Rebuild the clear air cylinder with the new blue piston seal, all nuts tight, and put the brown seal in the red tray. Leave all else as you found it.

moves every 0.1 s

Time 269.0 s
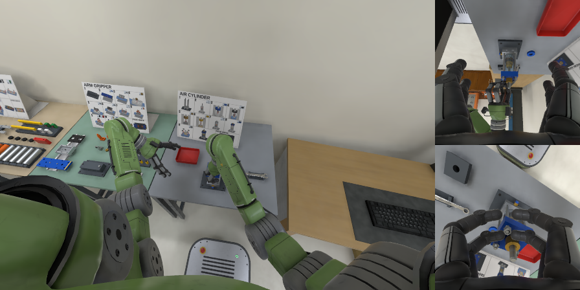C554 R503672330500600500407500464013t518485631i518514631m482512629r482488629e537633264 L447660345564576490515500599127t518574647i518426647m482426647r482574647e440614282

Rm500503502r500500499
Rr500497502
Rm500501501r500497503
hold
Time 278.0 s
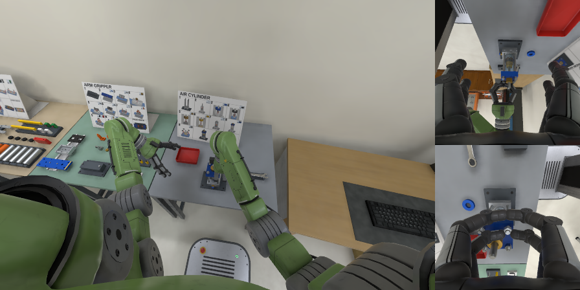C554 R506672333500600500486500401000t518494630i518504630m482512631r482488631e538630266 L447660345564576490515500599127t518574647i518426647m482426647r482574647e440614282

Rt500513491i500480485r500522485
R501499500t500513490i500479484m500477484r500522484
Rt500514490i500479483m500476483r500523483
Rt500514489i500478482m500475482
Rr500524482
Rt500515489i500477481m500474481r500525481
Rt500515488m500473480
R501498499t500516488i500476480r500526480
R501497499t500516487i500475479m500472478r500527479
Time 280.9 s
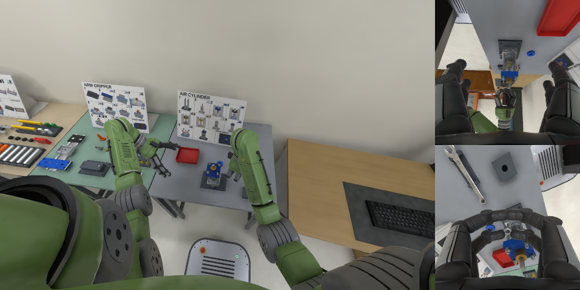C554 R525668332500600500443500418000t518495629i518504630m482512631r482488631e544630262 L447660345564576490515500599127t518574647i518426647m482426647r482574647e440614282

R526504498500520500500
R527506498500519500500
R527510498500519500500
R526513497500520500500
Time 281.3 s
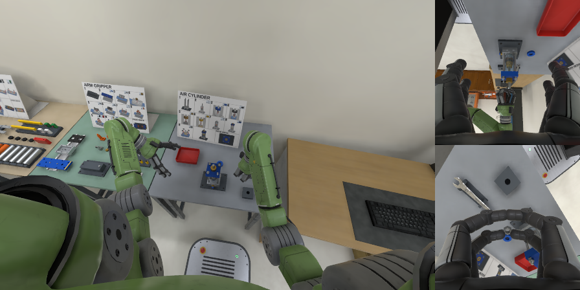C554 R536671331499600500422499437000t518495629i518504630m482512631r482488631e548633259 L447660345564576490515500599127t518574647i518426647m482426647r482574647e440614282

R525516497500520499500
R524518497500519499500
R524520496500519500500
R525520496500519500500
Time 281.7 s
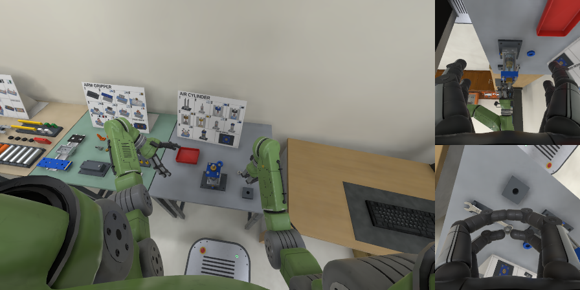C554 R546679330499600500408499462000t518495629i518504630m482512631r482488631e550637257 L447660345564576490515500599127t518574647i518426647m482426647r482574647e440614282

R526520496500519500500
R525519496500519500500
R525519496500520500500
R524520497500520499500
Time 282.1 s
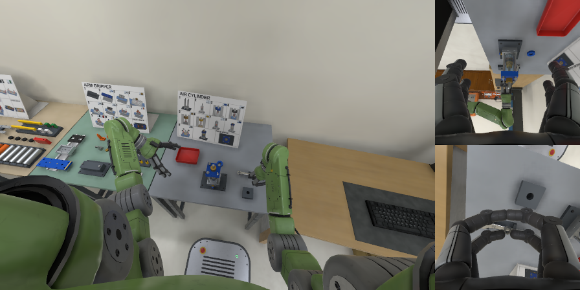C554 R556687329499600499401499489000t518495629i518504630m482512631r482488631e552640254 L447660345564576490515500599127t518574647i518426647m482426647r482574647e440614282

R524521497500519499500
R522522496501517500500
R518526496501513500500
R513529497501510499500
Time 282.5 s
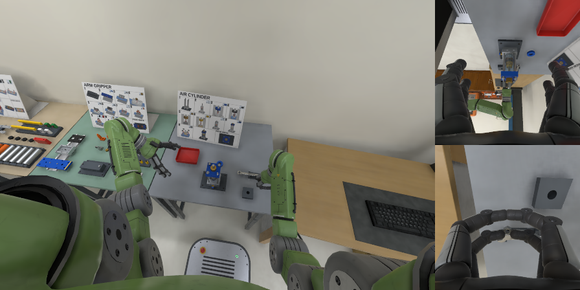C554 R564698328499600500401499511000t518495629i518504630m482512631r482488631e554642252 L447660345564576490515500599127t518574647i518426647m482426647r482574647e440614282

R507529498500506499500
R503527499
R501520499
R500513499
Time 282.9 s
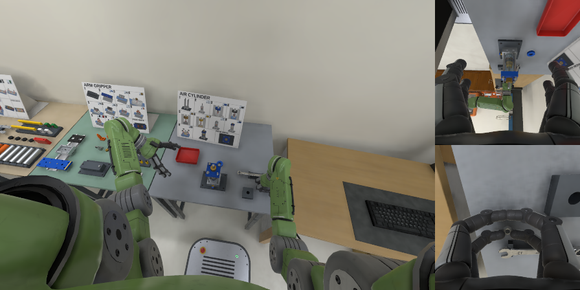C554 R566707328500600499401500515000t518495629i518504630m482511631r482488631e554643252 L447660345564576490515500599127t518574647i518426647m482426647r482574647e440614282

hold
R500501499
hold
hold
R500501499
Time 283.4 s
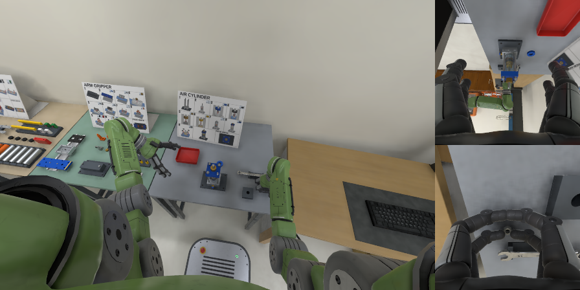C554 R565709328500600500401500515000t518495629i518504630m482511631r482488631e554643252 L447660345564576490515500599127t518574647i518426647m482426647r482574647e440614282

R499503499
R499503499
R500503499
hold
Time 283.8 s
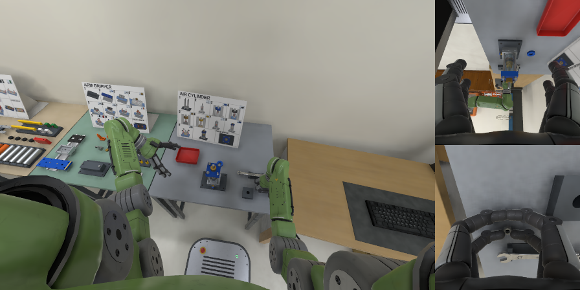C554 R565710328500600500401500515000t518495629i518504630m482512631r482488631e554643252 L447660345564576490515500599127t518574647i518426647m482426647r482574647e440614282

R501503498
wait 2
Rt500516486i500475477m500471477r500528477
Rt500506493i500487489m500482488r500517488
Rt500494500i500505499m500498498r500502498
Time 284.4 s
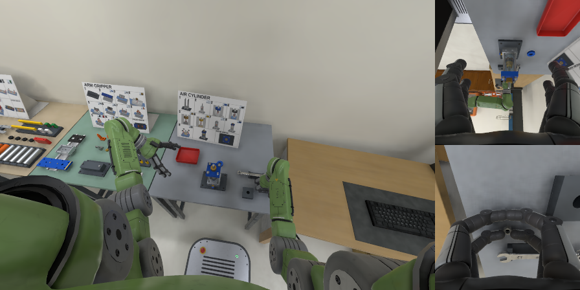C554 R565710328500600500401500515000t518494629i518504629m482512631r482488631e554643252 L447660346564576490515500599127t518574647i518426647m482426647r482574647e440614282

Rt500490501i500512501m500504500r500496500
Rt500492502m500505500
Ri500508502m500505501r500495501
Rr500498501
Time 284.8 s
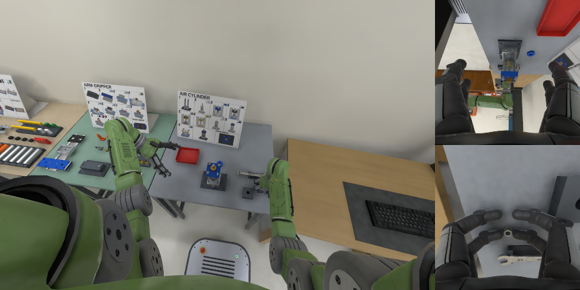C554 R565711328500600500401500515013t518485630i518515630m482516630r482485630e554643252 L447660345564576490515500599127t518574647i518426647m482426647r482574647e440614282

Rm500500501
Rm500499500
R500499499
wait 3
R500496499e500507500
R500491499
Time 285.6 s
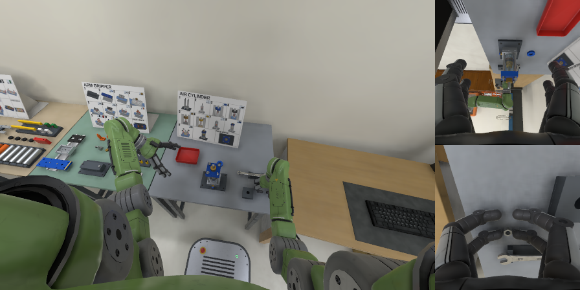C554 R565710328500600500401500515014t518485630i518515630m482516631r482484631e554644252 L447660345564576490515500599127t518574647i518426647m482426647r482574647e440614282

R499483499500499500500
R498476500500497500500
R495474501500493500500
R491474502500490500500
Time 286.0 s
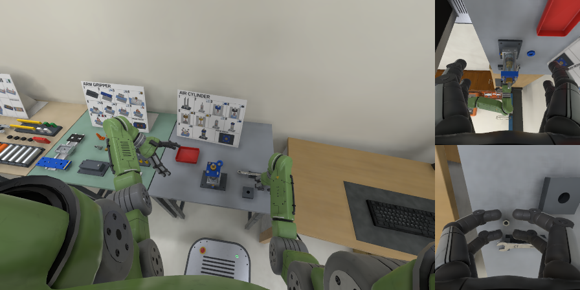C554 R564700328500600500401500510014t518485630i518515630m482516631r482484631e554643252 L447658345564576490515500599127t518574647i518426647m482426647r482574647e440613282

R488477504500486500500
R486480506500482500500
R484482507500481500500
R483482506499481501500
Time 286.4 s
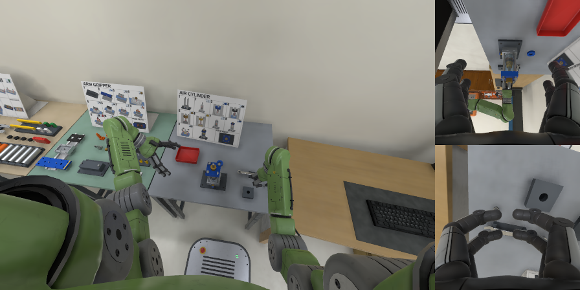C554 R558691331500600501401500487014t518485630i518515630m482516631r482484631e553641254 L447658345564576490515500599127t518574647i518426647m482426647r482574647e440613282

R484482506499480500500
R485481506500480500500
R484482506500481500500
R484482506500481501500
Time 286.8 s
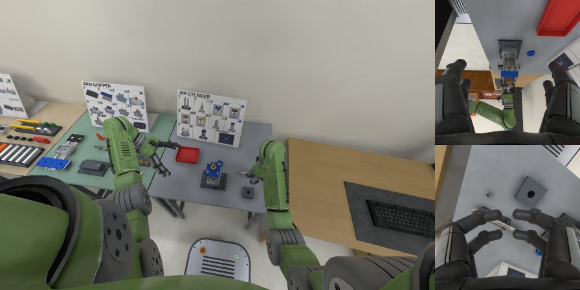C554 R552684334500600500409500460014t518485630i518515630m482516631r482484631e551639258 L447658345564576490515500599127t518574647i518426647m482426647r482574647e440613282

R484482506500480501500
R485482506500480500500
R485482505500481500500
R485482505500481500500
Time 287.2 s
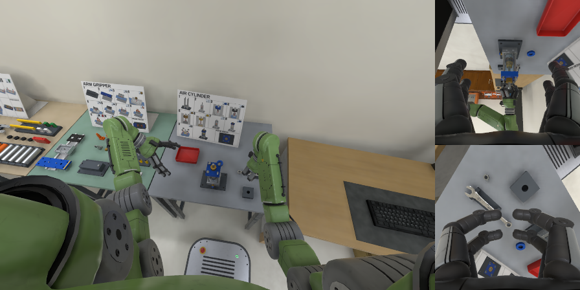C554 R546677336500600500422500438014t518485630i518515630m482516631r482484631e550636262 L447658345564576490515500599127t518574647i518426647m482426647r482574647e440613282

R484483505500481500500
R484483506500481500500
R484483506500480501500
R484483506500480501500
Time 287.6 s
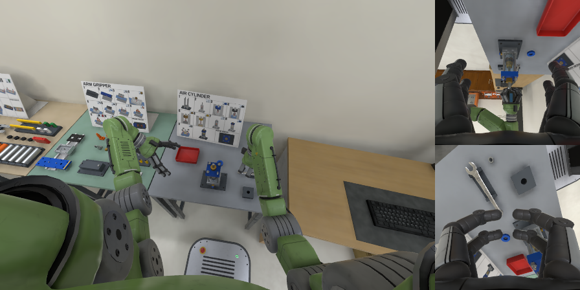C554 R538669339500600500445500417014t518485630i518515630m482516631r482484631e548631267 L447658345564576490515500599127t518574647i518426647m482426647r482574647e440613282

R482486505500481500500
R481489505501481500500
R479493504501480500500
R478496504500480500500
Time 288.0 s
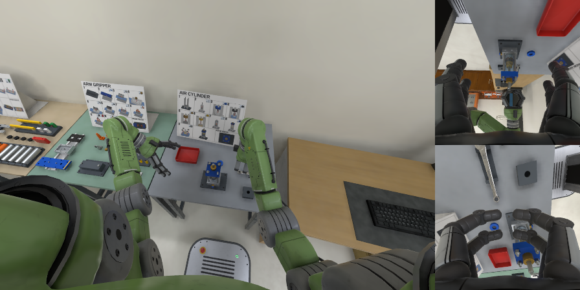C554 R530665342500600500470500405014t518485630i518515630m482516631r482484631e545627270 L447658345564576490515500599127t518574647i518426647m482426647r482574647e440613282

R477499504500481500500
R476499505500481501500
R476500504500481501500
R476500504501481501500
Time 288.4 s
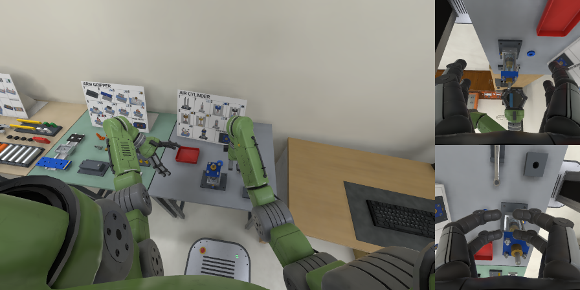C554 R520665344500600500498500400014t518485630i518515630m482516631r482484631e541625274 L447658345564576490515500599127t518574647i518426647m482426647r482574647e440613282

R477501503501481500500
R478501503501482500500
R482503503500485500500
R486505502500488501500
